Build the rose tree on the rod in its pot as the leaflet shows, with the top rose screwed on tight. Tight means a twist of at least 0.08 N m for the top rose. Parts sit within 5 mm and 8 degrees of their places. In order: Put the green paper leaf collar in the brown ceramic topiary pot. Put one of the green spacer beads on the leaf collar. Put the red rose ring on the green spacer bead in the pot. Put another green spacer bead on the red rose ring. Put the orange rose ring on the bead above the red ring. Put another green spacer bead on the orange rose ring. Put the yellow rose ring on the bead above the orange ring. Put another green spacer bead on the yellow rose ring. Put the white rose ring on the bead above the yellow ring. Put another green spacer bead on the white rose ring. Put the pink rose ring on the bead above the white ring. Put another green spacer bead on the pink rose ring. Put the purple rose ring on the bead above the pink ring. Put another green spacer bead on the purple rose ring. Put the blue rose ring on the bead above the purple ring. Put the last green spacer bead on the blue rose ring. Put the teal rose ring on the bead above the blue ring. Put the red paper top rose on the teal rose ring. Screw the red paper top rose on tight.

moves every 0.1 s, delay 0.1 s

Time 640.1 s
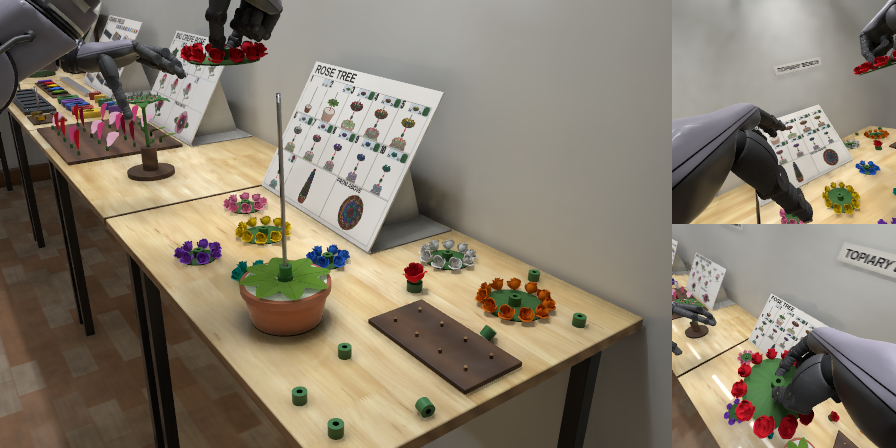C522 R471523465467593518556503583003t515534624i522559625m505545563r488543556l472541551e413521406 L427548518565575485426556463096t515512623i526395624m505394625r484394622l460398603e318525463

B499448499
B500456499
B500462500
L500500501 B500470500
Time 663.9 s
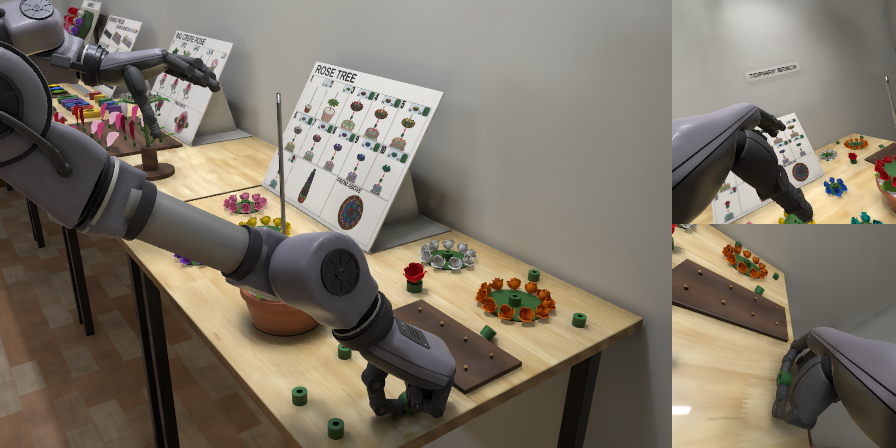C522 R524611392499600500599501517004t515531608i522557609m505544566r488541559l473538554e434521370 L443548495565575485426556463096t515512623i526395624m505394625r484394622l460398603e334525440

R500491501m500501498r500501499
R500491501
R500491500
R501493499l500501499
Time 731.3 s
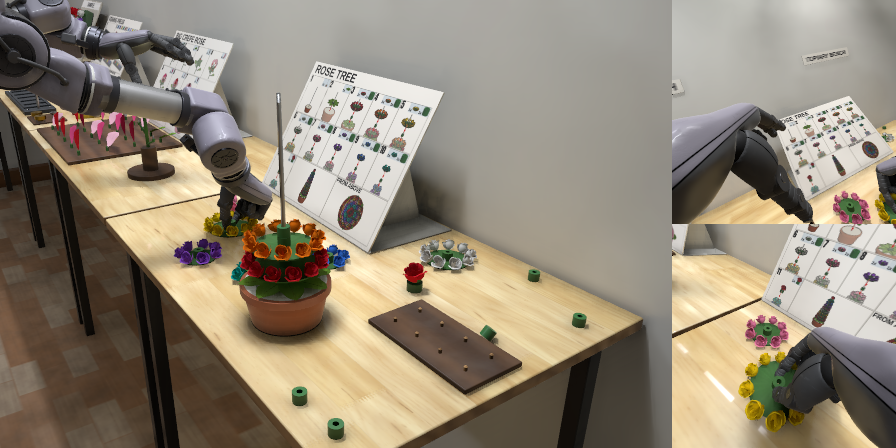C522 R454608522467593515562509578002t514534624i521559626m505544566r488541558l473538554e395521460 L417548566565575484426556463096t515512623i526395624m505394625r484394622l460398603e307524512

hold
R500497500m500501498r500501499l500501498
R500495501
R500493501
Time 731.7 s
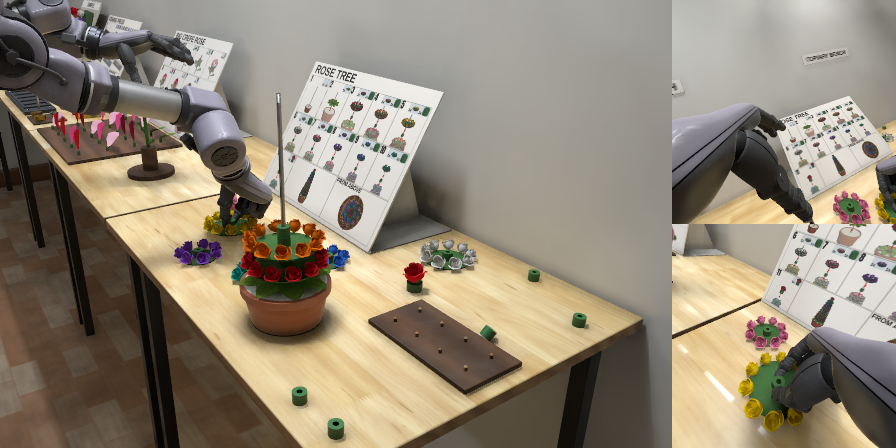C522 R454607522467593515562509578003t515534624i521559626m505544563r488542556l472539551e394522460 L417548566565575484426556463096t515512623i526395624m505394625r484394622l460398603e307524512

R500491501
R500489500
R499489499
R499493499
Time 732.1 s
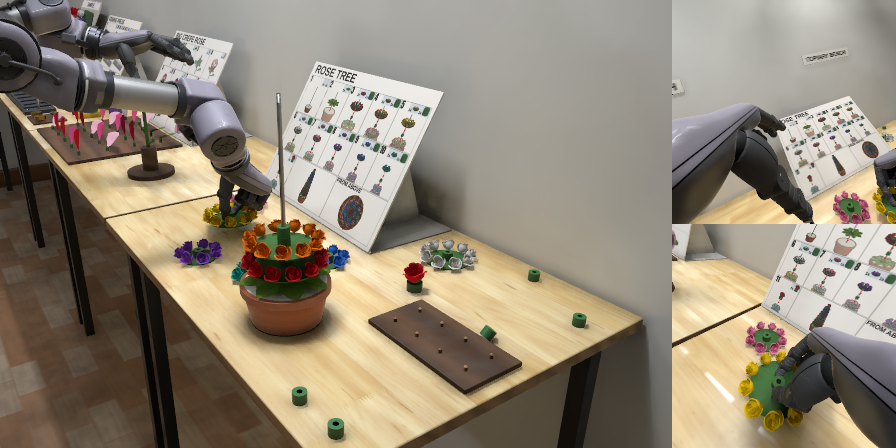C522 R454602522467593515562509578003t515534624i521559626m505545563r488542556l472539551e392522459 L417548566565575484426556463096t515512623i526395624m505394625r484394622l460398603e307525512

hold
hold
R501485500
R501469499
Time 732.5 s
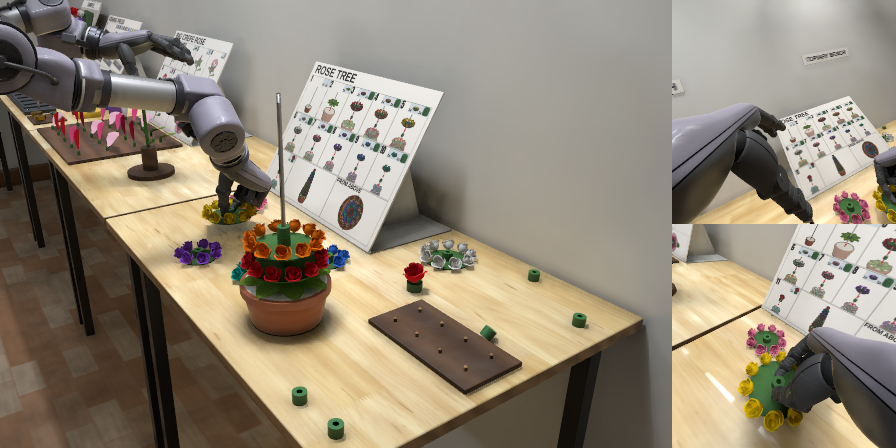C522 R454597522467593515562509578003t515534624i521559626m505545563r488542556l472539551e390523458 L417548566565575484426556463096t515512623i526395624m505394625r484394622l460398603e307525512

R500460497
R501456496500499501500
R502454498500498501500
R504453499
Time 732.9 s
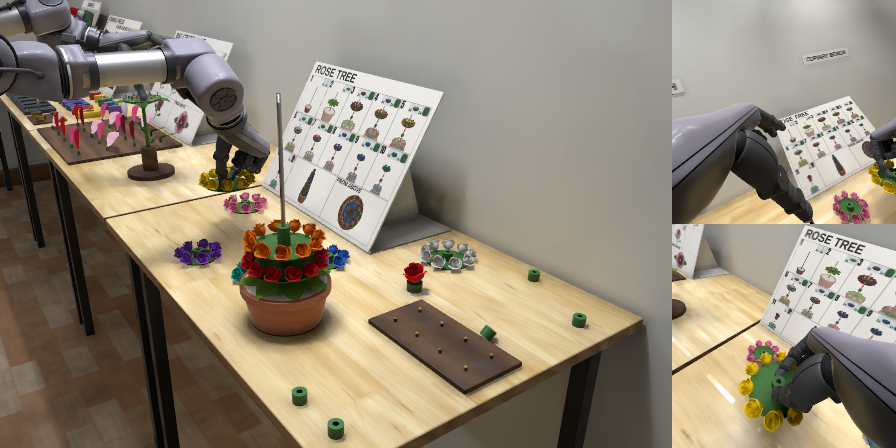C522 R454580520467593515561509578003t515534624i521559626m505545563r488542556l472539551e386524457 L417548566565575484426556463096t515512623i526395624m505394625r484394622l460398603e307525512

R505454498500498501500
R506454497500497501500
R506455495
R504455495500498501500
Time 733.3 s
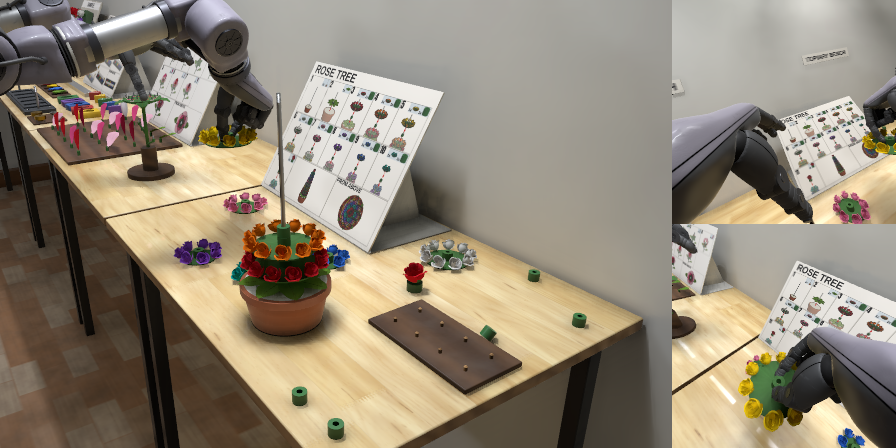C522 R457560519466593514559509580003t515534624i521559626m505545563r488542556l472539551e388523457 L417548566565575484426556463096t515512623i526395624m505394625r484394622l460398603e307525512

R503455495
R504454496500498500500
R506452496500498500500
R506454497500498501500
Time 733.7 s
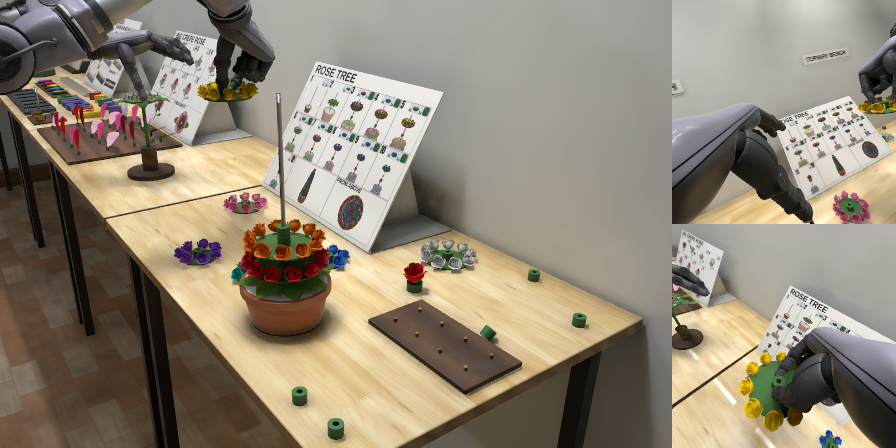C522 R458540517466593513558509581003t515534624i521559626m505545563r488542556l472539551e393522459 L417548566565575484426556463096t515512623i526395624m505394625r484394622l460398603e307525512

R506452496500498501500
R504457495500498501500
R502474496
hold
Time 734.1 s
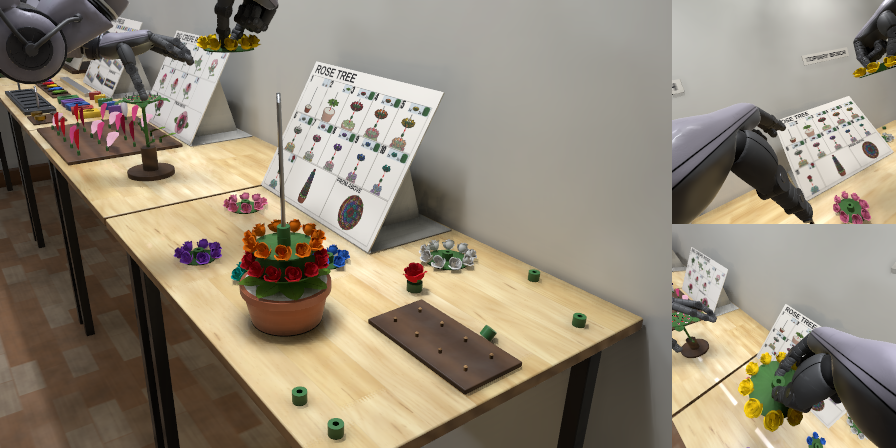C522 R460523515466593513556509582003t515534624i521559626m505545563r488542556l472539551e402519461 L417548566565575484426556463096t515512623i526395624m505394625r484394622l460398603e307524512

hold
hold
B500499500
B499493500
B496484500
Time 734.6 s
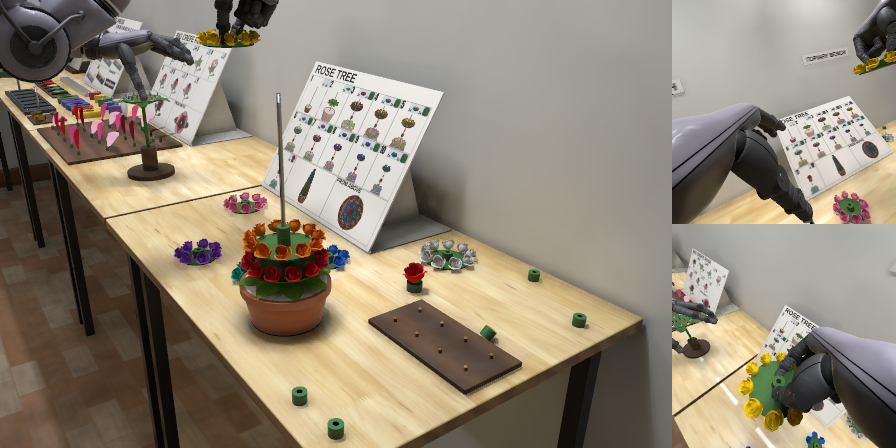C522 R460523514465593513556510583003t515534624i521559626m505545563r488542556l472539551e403519460 L417548566565575484426556463096t515512623i526395624m505394625r484394622l460398603e308525511

B493472500
B491462499
B490453499
B488445500
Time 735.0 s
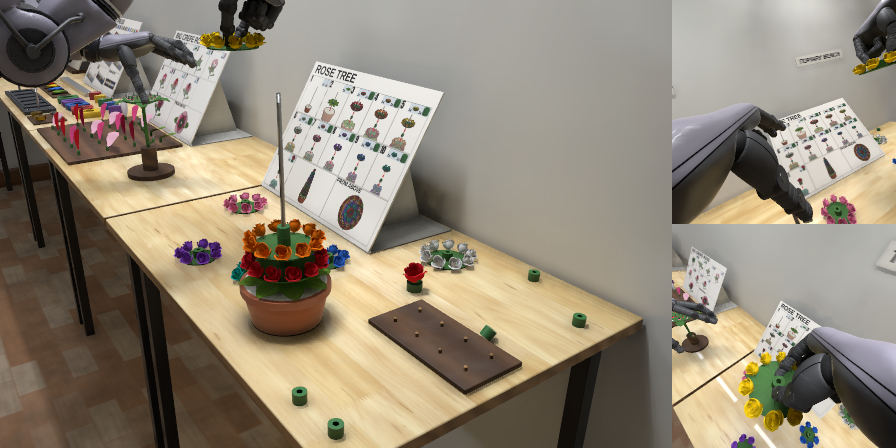C522 R465523501465593513556510583003t515534624i521559626m505545563r488542556l472539551e408519445 L422548553565575484426556463096t515512623i526395624m505394625r484394622l460398603e314525496

B487442500
B486439499
B486439499
B486440499
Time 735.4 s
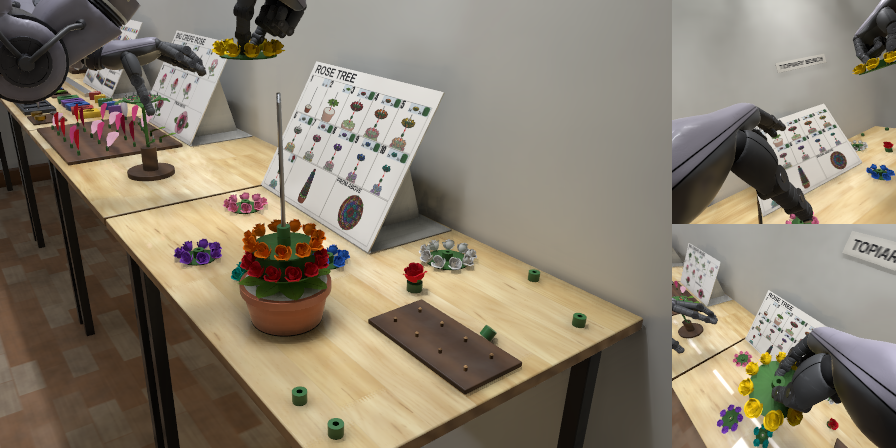C522 R475523476465593513556510582003t515534624i521559626m505545563r488542556l472539551e418519419 L432548527565575484426556463096t515512623i526395624m505394625r484394622l460398603e324525470

B487443500
B488449500
B490455500
B492464499
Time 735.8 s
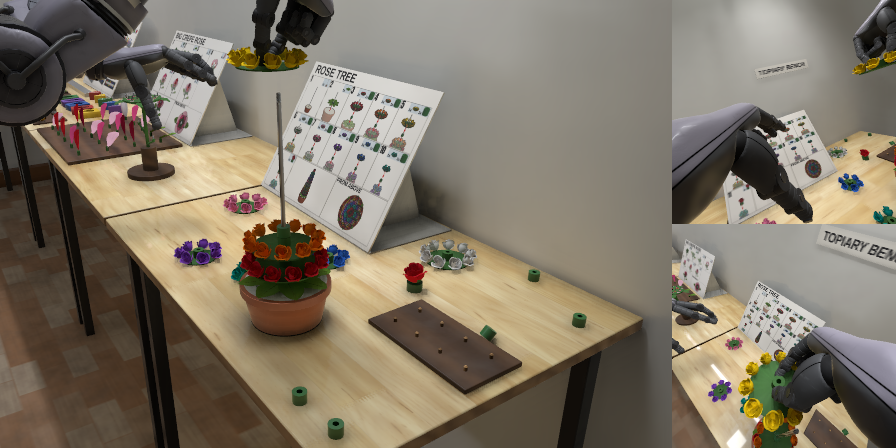C522 R485523449465593513556510582003t515534624i521559626m505545563r488542556l472539551e427519396 L442548501565575484426556463096t515512623i526395624m505394625r484394622l460398603e332524448

B495476499
B497487500
hold
hold
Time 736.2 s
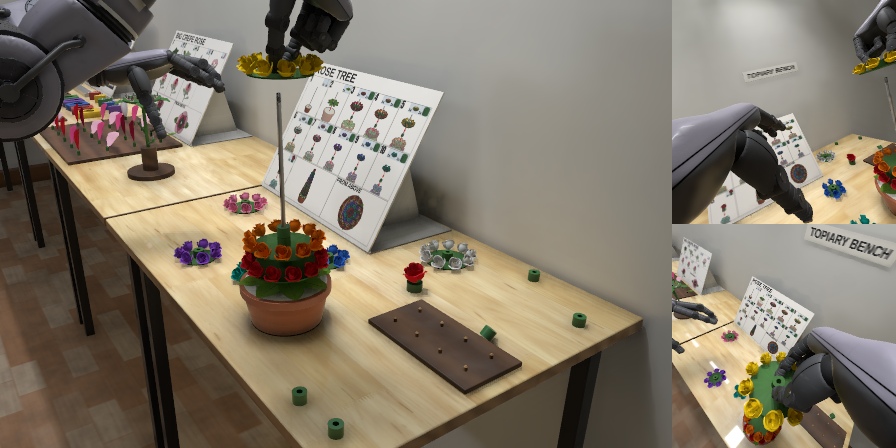C522 R488523443465593513556510582003t515534624i521559626m505545563r488542556l472539551e429519389 L445548494565575484426556464096t515512623i526395624m505394625r484394622l460398603e335524441

hold
hold
hold
hold
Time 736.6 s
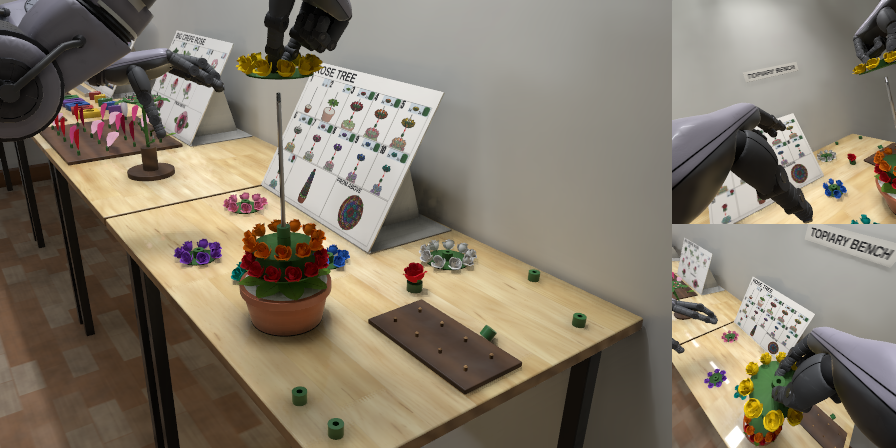C522 R487523443465593513556510582003t515534624i521559626m505545563r488542556l472539551e429519390 L444548495565575484426556464096t515512623i526395624m505394625r484394622l460398603e335524441

hold
R497504499
R495508498
R496510499
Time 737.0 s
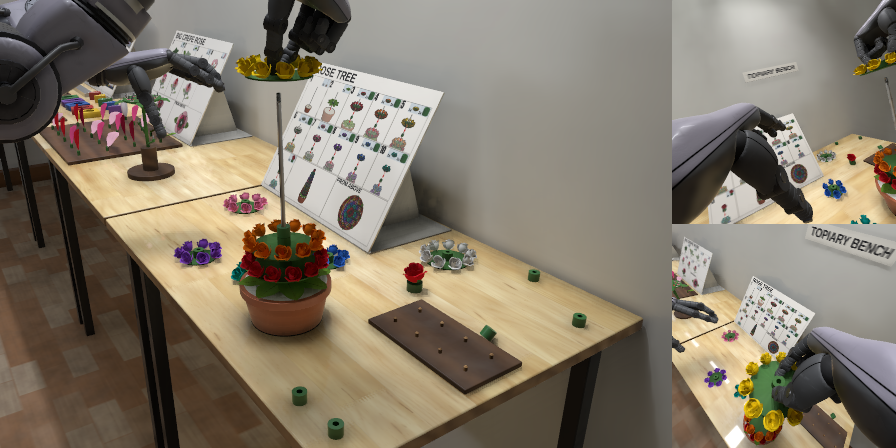C522 R486525443465593513556510582003t515534624i521559626m505545563r488542556l472539551e428520389 L444548495564575484426556464096t515512623i526395624m505394625r484394622l460398603e335525441

R499509500
hold
hold
hold
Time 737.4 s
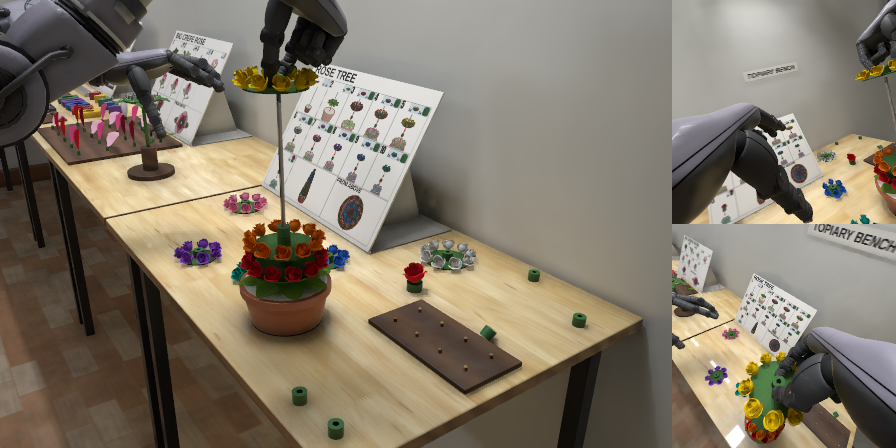C522 R486527443465593513556510582003t515534624i521559626m505545563r488542556l472539551e426520388 L445548495565575484426556464096t515512623i526395624m505394625r484394622l460398603e335524441

hold
hold
R500500501
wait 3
R501500500
R502500500
R502501500
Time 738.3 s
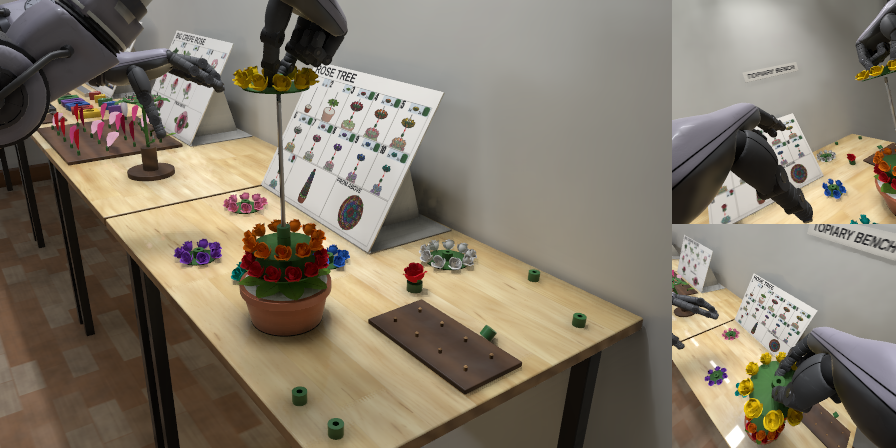C522 R486527443465593513556510582003t515534624i521559626m505545563r488542556l472539551e427520389 L444548495565575484426556464096t515512623i526395624m505394625r484394622l460398603e335524441

hold
hold
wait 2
R500500499
R500501499
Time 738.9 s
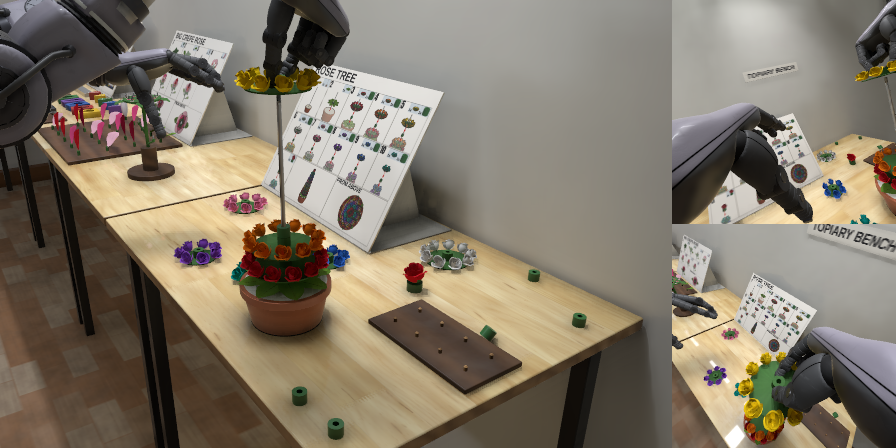C522 R487527443465593513556510582003t515534624i521559626m505545563r488542556l472539551e427520388 L445548495565575484426556464096t515512623i526395624m505394625r484394622l460398603e335524441

R500502499
R500503500
R500504501
R500505501
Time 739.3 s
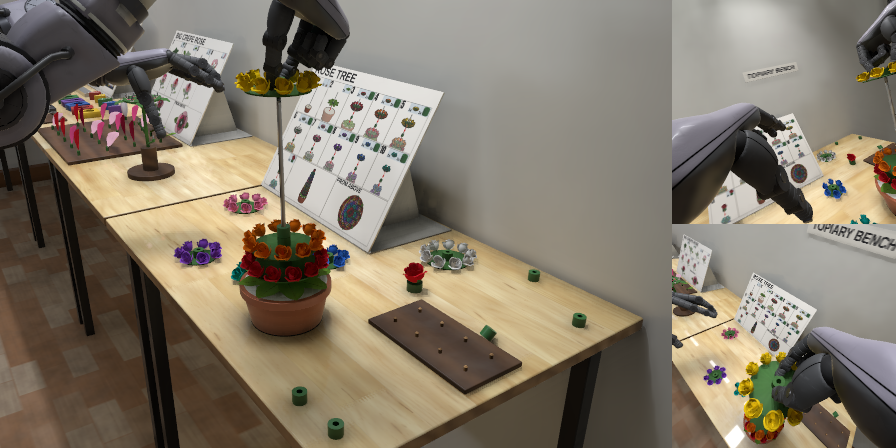C522 R487529443465593513556510582003t515534624i521559626m505545563r488542556l472539551e427521388 L445548495565575484426556464096t515512623i526395624m505394625r484394622l460398603e335524441

R500506500
R500506500
R501505500
R501503500
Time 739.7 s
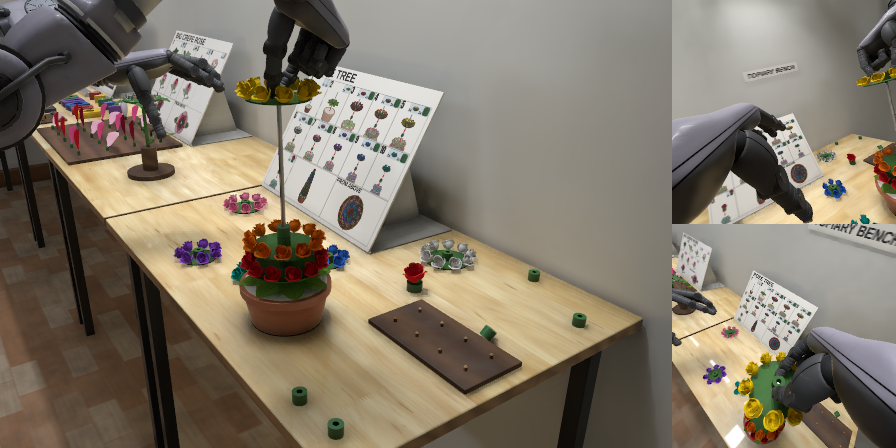C522 R487531443465593513556510582003t515534624i521559626m505545563r488542556l472539551e426521387 L444548495565575484426556464096t515512623i526395624m505394625r484394622l460398603e335524441

hold
Rt502508498i499490497r500501499l500501500
hold
R500501500
R500507501
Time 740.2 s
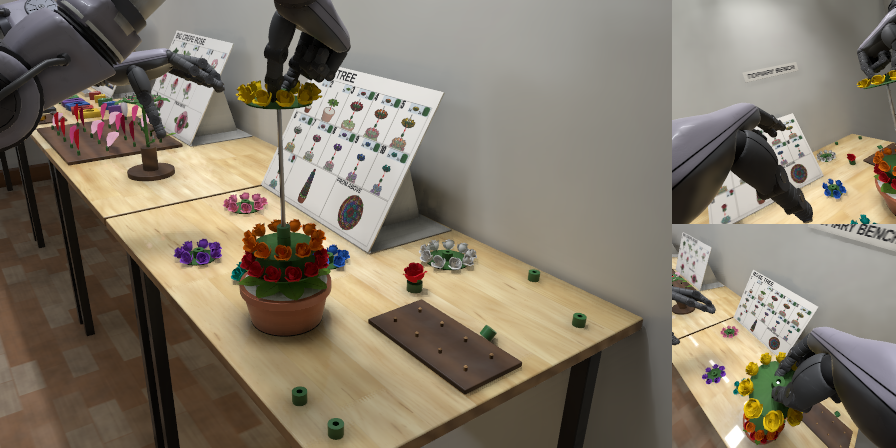C522 R487532443465593513556510582003t515533625i521558626m505545563r488543556l472540551e426521387 L445548495565575484426556464096t515512623i526395624m505394625r484394622l460398603e335524441

R499516501
R499527501
R499535500
R500539500
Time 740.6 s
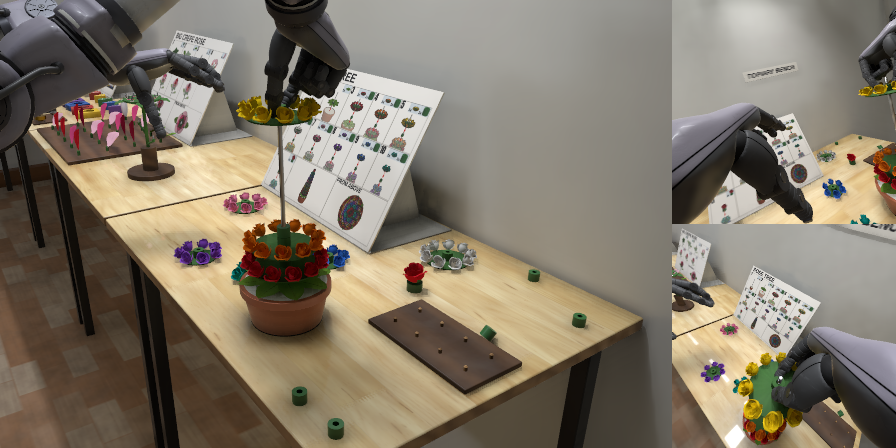C522 R487540443465593513556510582003t515533625i521558626m505545563r488543555l472540551e422522385 L445548495565575484426556464096t515512623i526395624m505394625r484394622l460398603e335524441

R500541500
R500540501
R500540501
R500538500
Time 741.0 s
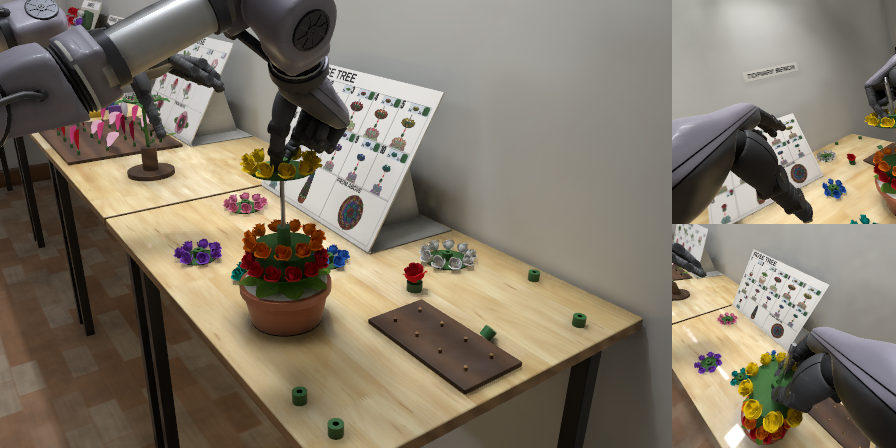C522 R487558443465593513556510582003t515533625i521557626m505545563r488543555l472540551e420524382 L445548495565575484426556464096t515512623i526395624m505394625r484394622l460398603e335524441

R499533500
R499525499
R499517498
R500508498
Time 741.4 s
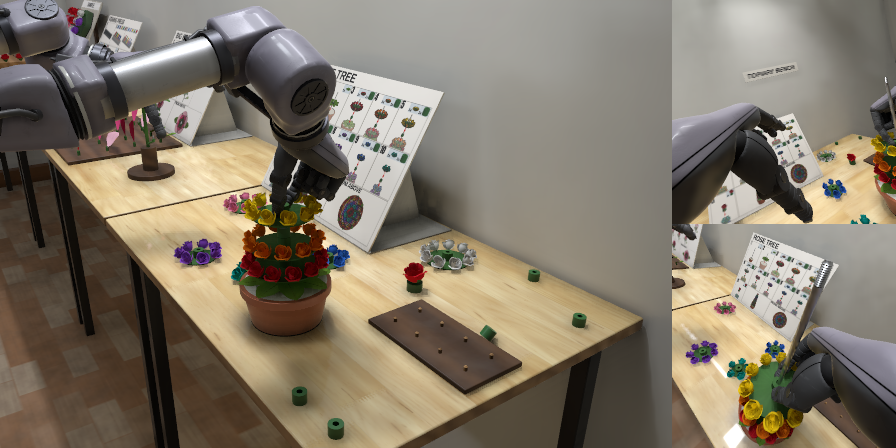C522 R487571443465593513556510582003t515533625i521558626m505545563r488543555l472540551e419524380 L445548495565575484426556464096t515512623i526395624m505394625r484394622l460398603e335524441

R500502499
hold
hold
Rt502507498i500493497
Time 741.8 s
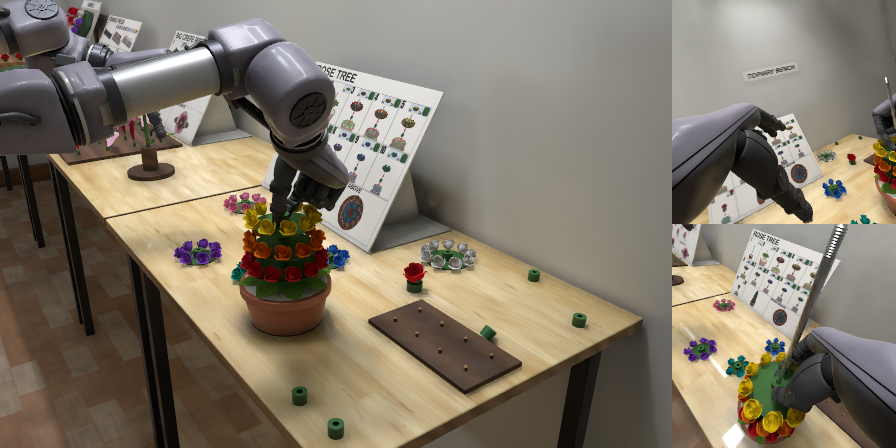C522 R487572443465593513556510582003t515533625i521558626m505545563r488543555l472540551e419524380 L445548495565575484426556464096t515512623i526395624m505394625r484394622l460398603e335524441

Rt501502499i500498499
Rt500499500i500501500
hold
Rt500499500
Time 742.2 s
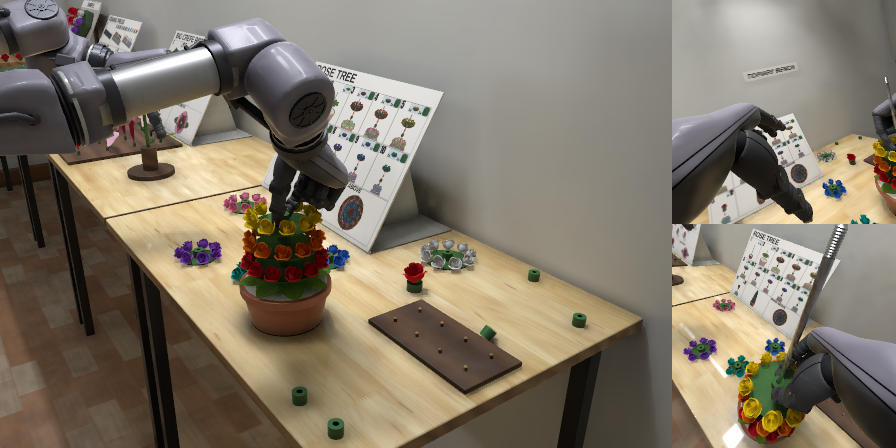C522 R487572442465593513556510582005t515532625i522560626m505545563r488543555l472540551e419524380 L445548495565575484426556464096t515512623i526395624m505394625r484394622l460398603e335525441

Rt500499500i500501500
Rt500497500i500503500
Rt500495500i500506500m500499503r500499503l500499502
Rt500497500m500500506r500499505l501498505
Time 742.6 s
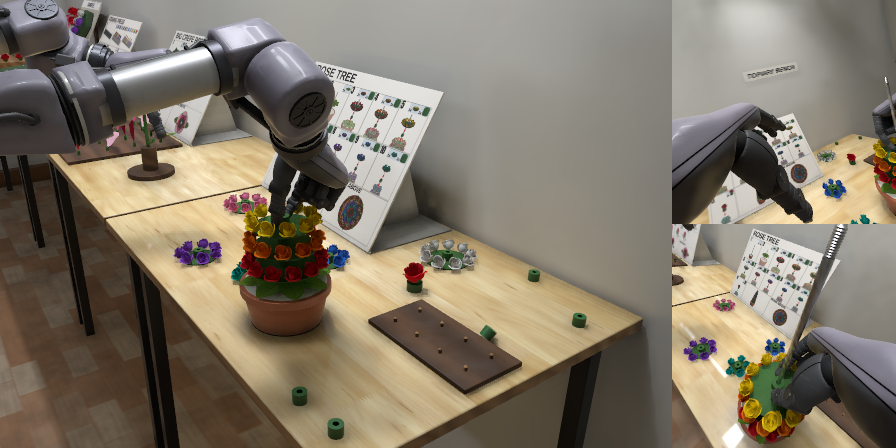C522 R487572442465593513556510582011t515528625i522564626m505544565r488542557l472540552e419524380 L444548495565575484426556464096t515512623i526395624m505394625r484394622l460398603e335524441

Ri500502500m500500506r500499505l501498506
Rm500500506r500499506l500499505
Rm500499505r500499505l500500503
Rr500499504l500500502
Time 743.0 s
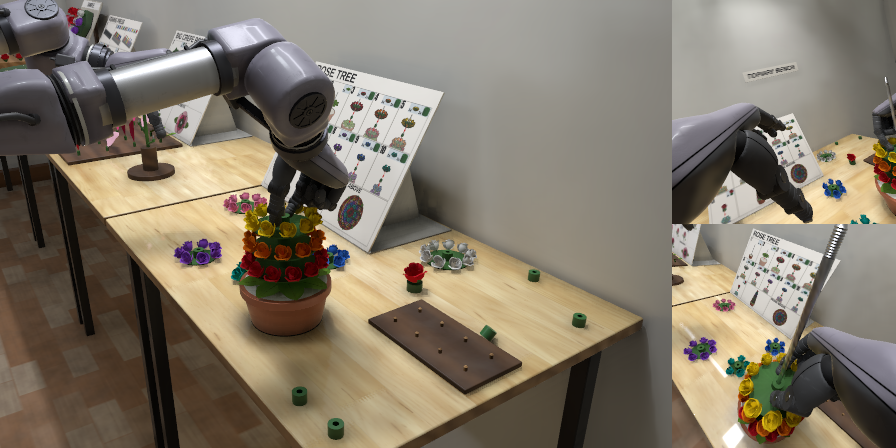C522 R487572442465593513556510582012t515527625i522565626m505543573r489541564l473538558e419524380 L444548495565575484426556464096t515512623i526395624m505394625r484394622l460398603e335524441

Rm500500502
Rt500501500r500499501
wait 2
R500489501
R503479500
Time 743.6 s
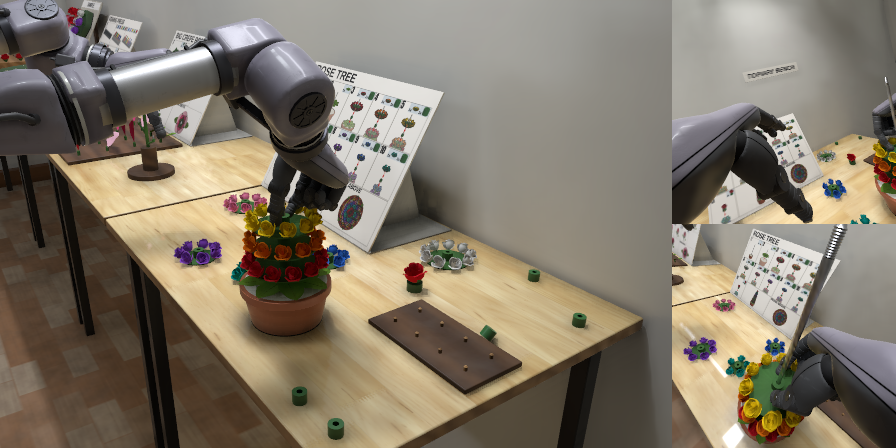C522 R487570443465593513556510582011t515528625i522565626m505544574r489540566l473538559e419524380 L444548495565575484426556464096t515512623i526395624m505394625r484394622l460398603e335525441

R514482495
R525490489
R526496483
R521500476
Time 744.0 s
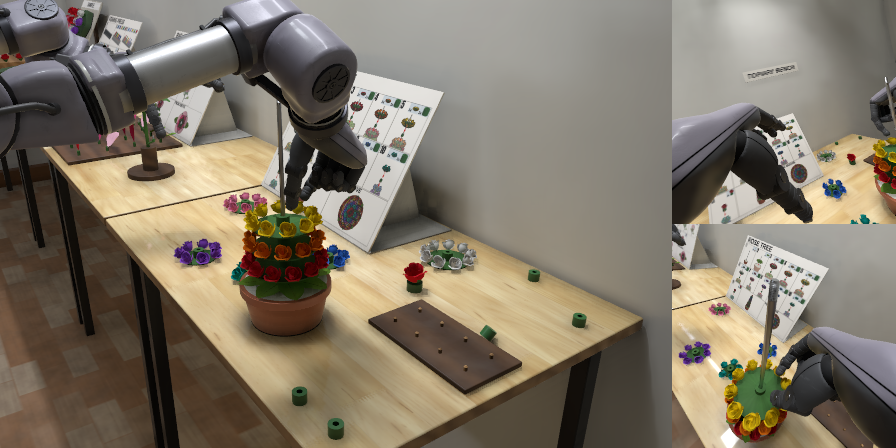C522 R496565437465593513556510582011t515528625i522565626m505544574r489540566l473538559e427523376 L445548495565575484426556464096t515512623i526395624m505394625r484394622l460398603e335525441

R511507467
R504514458
R499516455
R498516457
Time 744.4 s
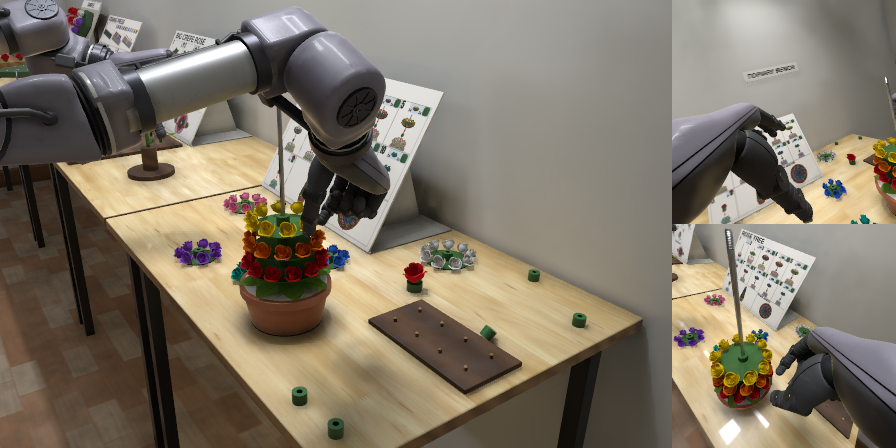C522 R498571419465593513556510582011t515528625i522565626m505544574r489540566l473538559e430522360 L444548495565575484426556464096t515512623i526395624m505394625r484394622l460398603e335525441

R498517458
R498518461
R496524472
R494531482
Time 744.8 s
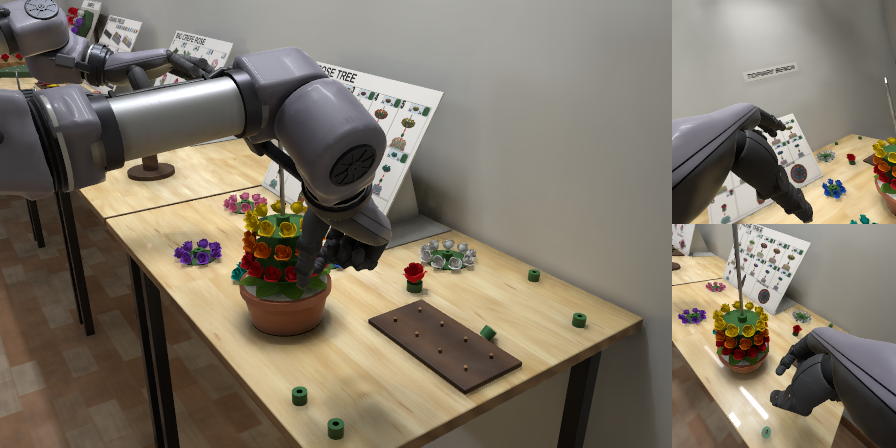C522 R497581404465593513556510582011t515528625i522565626m505544574r489540566l473538559e429520345 L445548495565575484426556464096t515512623i526395624m505394625r484394622l460398603e335525441

R493533488
R493533488
R493532486
R492530486
